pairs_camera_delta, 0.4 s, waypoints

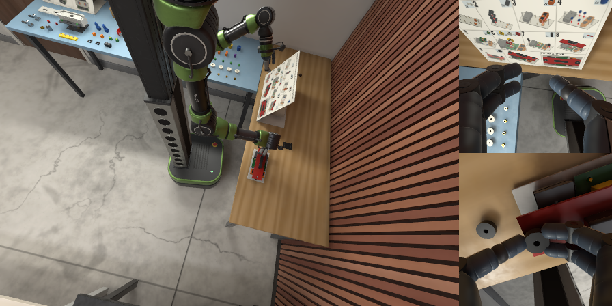R 203 -18 1155, -15 43 89, -46 77 -45, 15, tips 0 -17 129, 12 15 130, -12 16 130. L 215 -460 1009, 34 25 91, -23 96 -17, 32, tips 0 25 146, 12 -24 147, -12 -24 147. Base. Camera 1069, 11 -39 -91

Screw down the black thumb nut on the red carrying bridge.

R: position x=+1 y=+0 z=+0 rotation rx=-4.8 ry=+18.0 rz=+39.1 grip=-15 thumb thumb_x=+0 thumb_y=+2 thumb_z=+0 index index_x=+0 index_y=+0 index_z=-1 middle middle_x=+0 middle_y=-1 middle_z=-1 | L: position x=+0 y=+0 z=+0 grip=-1 thumb thumb_x=+0 thumb_y=+0 thumb_z=+0 index index_x=+0 index_y=-1 index_z=-1 middle middle_x=+0 middle_y=+0 middle_z=-1 | base forward=+0 left=+0 turn_left=+0.0
